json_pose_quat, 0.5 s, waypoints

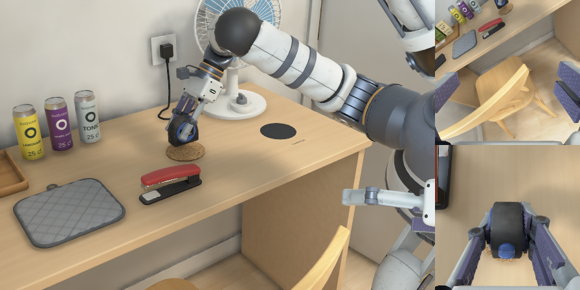R 282 -550 816, 57 -1 -82, -2 -100 0, 32. L 343 60 970, -2 -86 -51, -86 27 -43, 120. Camera 820 349 1344, -51 -71 -48, -81 59 0
{"right": {"position": [0.282, -0.550, 0.816], "rotation": [0.000, 0.954, -0.008, 0.299], "gripper": 0.032}, "left": {"position": [0.343, 0.060, 0.970], "rotation": [0.256, 0.427, -0.755, 0.426], "gripper": 0.120}}

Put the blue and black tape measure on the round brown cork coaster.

{"right": {"position": [0.277, -0.548, 0.791], "rotation": [0.003, 0.954, -0.008, 0.298], "gripper": 0.072}}
